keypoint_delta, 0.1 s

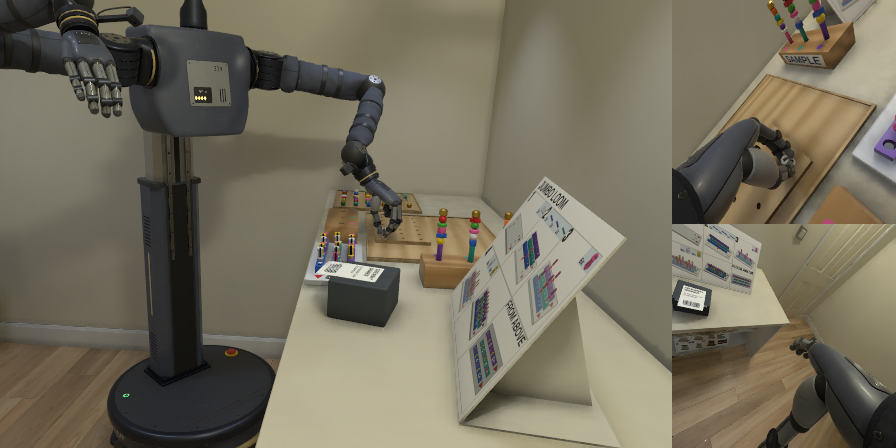R -395 59 881, 0 100 0, 59 0 -81, 96, tips 15 -30 113, 21 123 113, 4 124 114, -13 124 110, -29 118 91. L 148 370 1333, 0 100 0, -92 0 39, 6, tips 15 -36 125, 24 -57 125, 7 -56 126, -10 -40 66, -21 -39 60. Base. Camera 410, 1 26 97, 100 -4 0

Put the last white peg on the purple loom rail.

R500500500t500500500i500500500m500499500r500500500l500501499 L500496500504500498496500502t500501500i500504500m500500499r500500500l500500500 B500500500
